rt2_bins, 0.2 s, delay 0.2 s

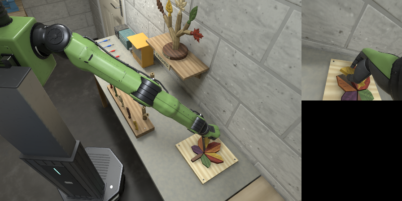R 23 -779 94, 13 1 -99, 16 -99 1, 11, tips 15 30 124, 15 66 125, 6 45 62, -11 44 56. Base. Camera -502 -520 986, 64 4 -77, 7 -100 0

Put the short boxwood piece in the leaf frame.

0 128 128 116 128 128 128 255 128 128 128 128 128 128 128 128 128 128 128 128 128 128 128
